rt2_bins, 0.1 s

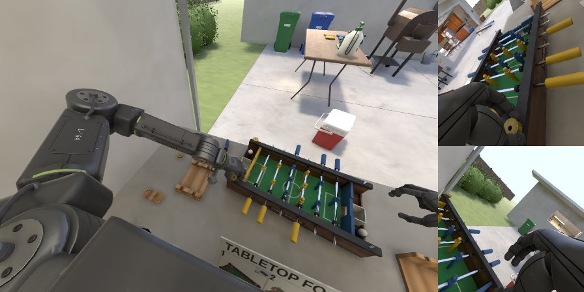R 426 -362 224, 38 14 -91, 86 31 41, 38, tips 12 14 105, 20 64 105, 5 65 105, -8 34 56, -18 33 50. L 408 76 104, 0 0 -100, -53 85 1, 17, tips 13 -26 104, 19 -54 105, 5 -57 105, -8 -35 49, -18 -35 44. Base. Camera 125 27 611, 62 24 -75, 36 -93 0

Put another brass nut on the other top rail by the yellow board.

0 128 128 128 128 128 128 137 128 128 128 128 128 128 128 128 128 128 128 128 128 128 128 128 128 128 128 128 128 252 129 123 126 127 131 128 127 130 127 128 128 128 128 128 128 128 128 128
